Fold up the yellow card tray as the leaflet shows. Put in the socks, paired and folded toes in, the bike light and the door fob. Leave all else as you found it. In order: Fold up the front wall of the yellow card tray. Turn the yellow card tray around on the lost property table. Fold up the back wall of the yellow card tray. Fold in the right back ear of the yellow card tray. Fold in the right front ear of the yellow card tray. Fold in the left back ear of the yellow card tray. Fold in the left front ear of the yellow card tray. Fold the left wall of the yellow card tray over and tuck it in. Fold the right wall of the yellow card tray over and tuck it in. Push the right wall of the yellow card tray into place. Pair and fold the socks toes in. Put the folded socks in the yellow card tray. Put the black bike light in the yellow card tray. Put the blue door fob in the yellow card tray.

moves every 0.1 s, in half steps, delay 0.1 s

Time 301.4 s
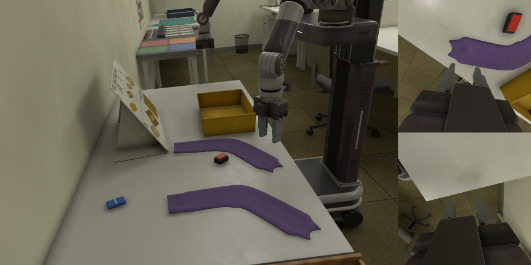C527 R503611672501600500400501500047e548500669 L547620467500600500442500582045e581517509

L504496516 B502507500
L504498518 B502508500
L504498518 B502508500
L506498518 B502508500
L505496520 B502508500
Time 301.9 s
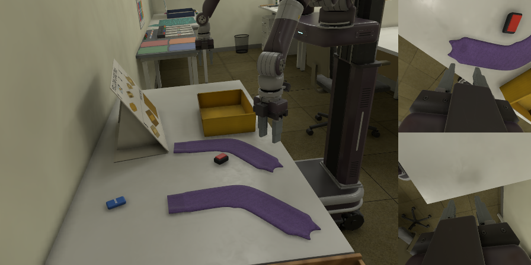C527 R502610669501600500400501500047e548500665 L547620467500600500442500582045e579514506

L503496520 B502509500
L503498520 B502510500
L505498522 B502510500
L505498522 B503510500
L505498524 B503511500
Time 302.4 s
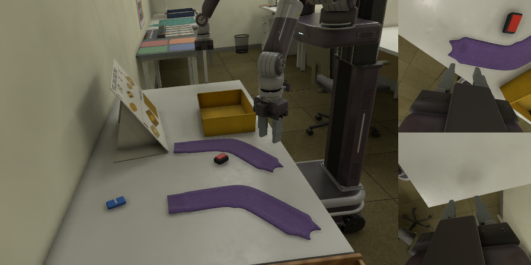C527 R502610664501600500400501500047e547500660 L547620467500600500442500582045e578510502

L503496524 B503511500
L505496524 B502511500
L505498526 B503512501
L505498528 B503512500
L505498526 B503512500
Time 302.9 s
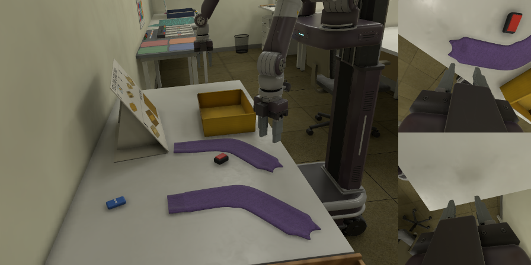C527 R500610658500600500400500500047e546500654 L548620467500600500442500582045e576507498

L503496526 B503513500
L505496528 B503514500
L507498530 B503514500
L507498530 B503513500
L505498530 B504514500
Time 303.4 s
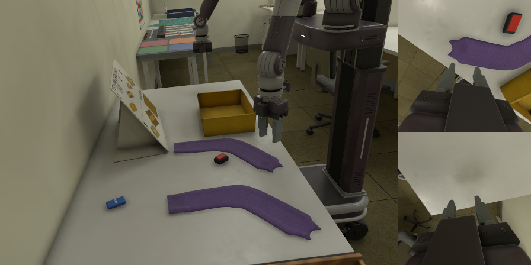C527 R499610650501600500400501500047e545500647 L548620467500600500442500582045e574503494

L505498532 B504514500
L505498532 B504515500
L505498530 B503515500
L505496530 B503515500
L509498534 B504515501
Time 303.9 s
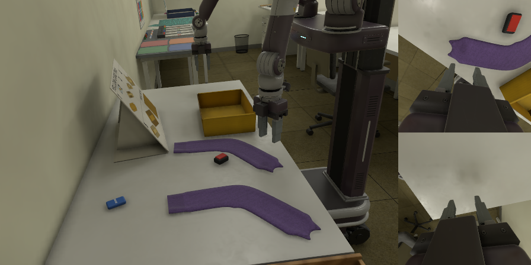C527 R498611642501600500400501500047e543500639 L547620467500600500442500582045e571500489

L507498534 B504516501
L505500534 B504516500
L505498532 B504516500
L507496534 B504517500
L507498536 B504517500
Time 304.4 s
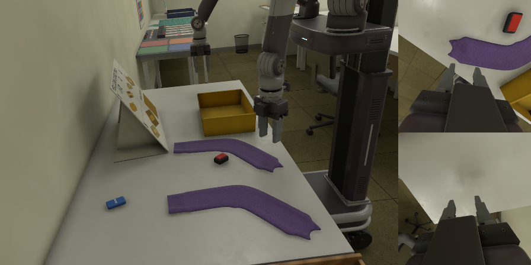C527 R497611634501600500400501499047e542500631 L547620467500600500442500581045e568498484

L507500536 B504517500
L507498534 B504517500
L505498536 B504517500
L507498536 B504517500
L507498536 B504517500
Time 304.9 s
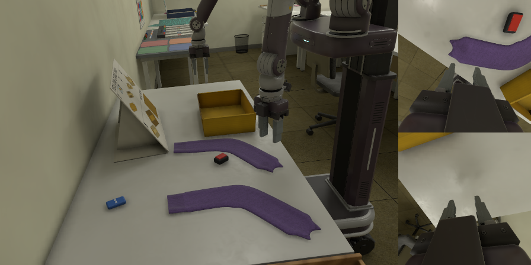C527 R495611625501600500400501499047e540500622 L547620467500600500442500581045e564496480

L507498536 B505517500
L507498536 B505518500
L505498536 B504518500
L507498536 B504518500
L507498538 B504518500
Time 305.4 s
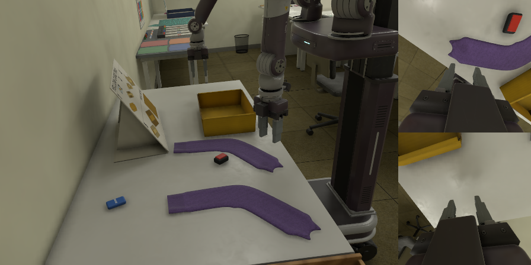C527 R494611616501600500400501499047e539500612 L547620467500600500442500581045e560494475

L507498540 B504518500
L505498538 B504518500
L507498538 B505518500
L507500536 B505518500
L507500536 B505518501
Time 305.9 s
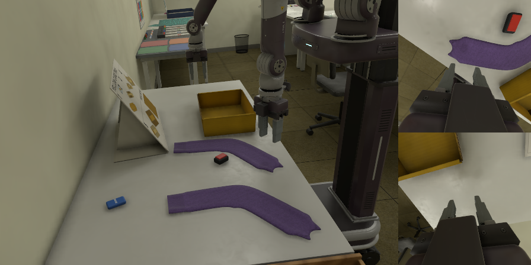C527 R492610606500600500400500499047e537500603 L547620467500600500442500582045e556493472

L507498536 B504518501
L509498538 B504518500
L509498538 B504518500
L507498536 B505518500
L505498536 B505518500
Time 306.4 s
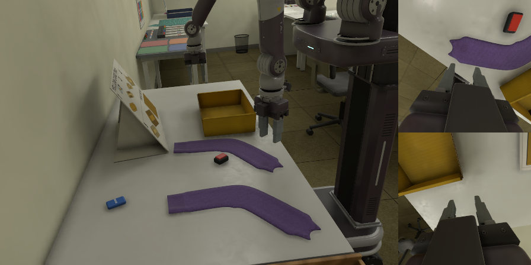C527 R491610596500600500400500499047e536500593 L548620467500600500442500581045e552493469

L505498536 B504518500
L507498536 B504517500
L509498536 B504517500
L507498536 B504518500
L505500534 B504518500
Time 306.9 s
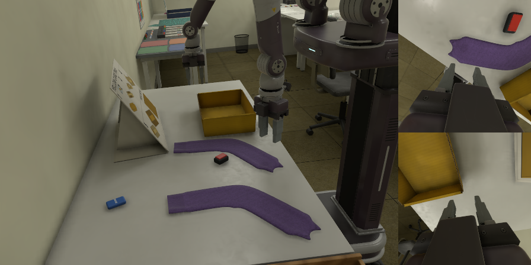C527 R489611586500600500400500499047e534500583 L548620467500600499442501581045e549493468

L507500534 B505517500
L507498534 B505517500
L505498536 B504517500
L505498534 B504517500
L509498532 B504517500
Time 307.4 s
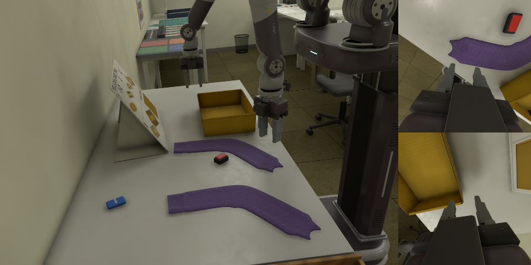C527 R487611578501600500400501499047e533500574 L547620467500600500442501581045e546493467

L507498532 B504517500
L505500532 B504516500
L507498532 B504516500
L507498532 B504516500
L507498532 B503516500
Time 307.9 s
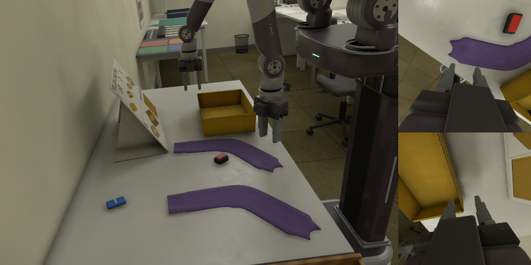C527 R486611569501600500400501499047e531500565 L547620467500600499442501581045e544493467

L505500530 B503515501
L505500530 B504515501
L505498530 B504515500
L505498530 B504515500
L507498528 B503514500
